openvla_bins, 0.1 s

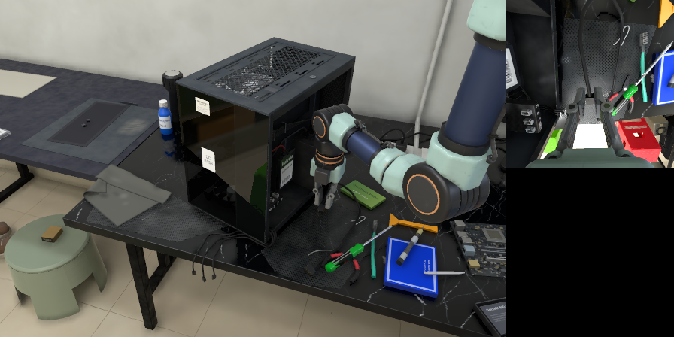R 180 80 1059, 2 77 63, 88 28 -38, 15. Base. Camera 789, 1 -82 -58

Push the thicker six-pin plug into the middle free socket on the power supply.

133 119 128 141 134 123 23 128 128 128
